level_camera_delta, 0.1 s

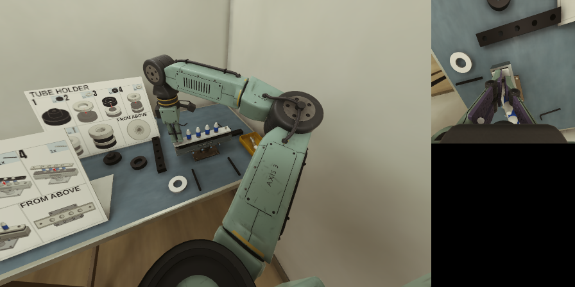R -153 370 434, 0 100 0, -13 0 99, 4. Base. Head -16 43. Camera 493, 0 68 73, 100 0 0

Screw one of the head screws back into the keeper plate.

R501500500501563500496 B500500500
